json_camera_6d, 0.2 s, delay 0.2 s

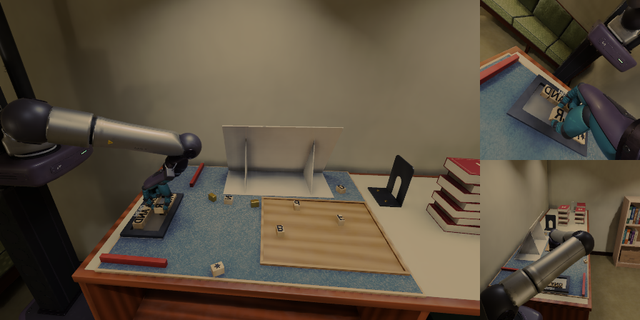R -261 149 783, 1 90 44, -100 -2 6, 14, tips 14 27 124, 15 66 125, 6 45 63, -10 43 56, -22 41 51. Base. Camera 544, -1 -90 -44
{"arm": {"position": [-0.261, 0.149, 0.783], "rotation": [-0.068, 0.439, -0.896, -0.998, -0.024, 0.064], "gripper": 0.014, "thumb": [0.014, 0.027, 0.124], "index": [0.015, 0.066, 0.125], "middle": [0.006, 0.045, 0.063], "ring": [-0.010, 0.043, 0.056], "little": [-0.022, 0.041, 0.051]}, "base": [0.000, 0.000, 0.000]}

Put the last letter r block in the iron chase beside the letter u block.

{"arm": {"position": [-0.261, 0.168, 0.790], "rotation": [-0.068, 0.450, -0.890, -0.998, -0.028, 0.062], "gripper": 0.000, "thumb": [0.015, 0.040, 0.120], "index": [0.017, 0.053, 0.121], "middle": [0.006, 0.045, 0.063], "ring": [-0.010, 0.044, 0.055], "little": [-0.021, 0.041, 0.051]}, "base": [0.000, 0.000, 0.000]}
